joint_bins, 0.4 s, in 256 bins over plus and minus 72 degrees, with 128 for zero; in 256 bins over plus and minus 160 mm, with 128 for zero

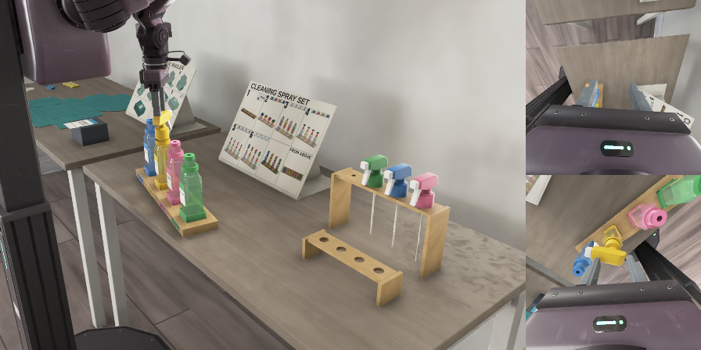R joints 111 2 -115 116 -60 8 63, 312 34 266, 0 0 -100, -65 -76 0, 48. L joints 127 58 -132 101 -77 17 27, 476 349 344, 0 0 -100, 98 -18 0, 58. Torso joints 890. Base. Camera -349 -1273 679, 57 72 -40, 78 -62 0

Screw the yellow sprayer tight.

137 123 122 129 138 132 48 111 128 128 128 128 128 128 128 134 128 128 128 128
